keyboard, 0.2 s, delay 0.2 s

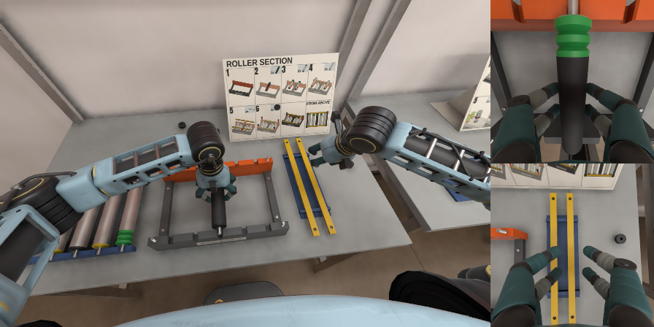R 233 467 355, 0 91 41, 99 -5 11, 30, tips 19 -23 131, 19 23 131, -19 23 131, -19 -23 131. L -82 525 269, 0 100 0, 99 0 12, 33, tips 19 25 130, 19 -24 131, -19 -24 131, -19 25 131. Base. Camera 613, 0 81 58, 100 0 0

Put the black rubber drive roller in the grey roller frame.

R> x1 L> f4 x15
